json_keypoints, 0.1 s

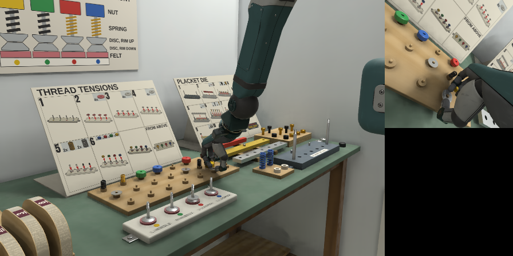R 647 -121 18, -1 -6 -100, 99 -14 0, 10, tips 17 28 107, 18 63 108, 7 43 68. Camera -17 574 341, 72 -66 -20, -68 -74 0
{"arm": {"points": [647.3, -113.2, 137.5, 631.7, -118.8, 17.7, 661.6, -122.9, 17.8], "thumb": [17.3, 28.3, 107.0], "index": [17.6, 63.4, 108.1], "middle": [6.7, 43.4, 68.3]}}

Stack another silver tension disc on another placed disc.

{"arm": {"points": [647.9, -113.4, 150.1, 633.6, -119.3, 30.3, 660.8, -123.1, 30.4], "thumb": [17.3, 29.9, 106.0], "index": [17.8, 60.0, 107.0], "middle": [6.7, 43.4, 68.9]}}
